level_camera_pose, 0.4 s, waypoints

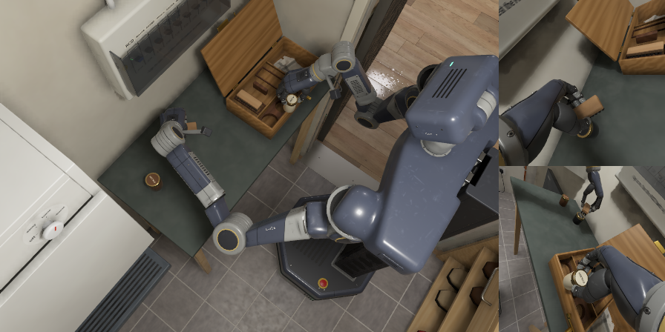R 175 1111 670, -5 100 -1, -100 -5 -8, 32, tips 15 22 124, 22 68 126, 4 70 125, -12 63 121, -28 65 109. L -178 1128 568, 4 99 10, 13 10 -99, 29, tips 15 -26 124, 21 -70 125, 4 -70 125, -13 -70 121, -27 -67 110. Base. Camera 2120, 3 93 36, 100 -3 0
R544778418495600499400495492032t500500500i500500500m500500500r500500500l500500500 L455782392504599510513510401029t500500500i500500500m500500500r500500500l500500500 B500500500

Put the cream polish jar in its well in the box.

R559779436495600500400495503018t502518496i499490498m500495499r500501500l500501500 L487782413507600506472508404014t502480495i500511497m501507498r500502500
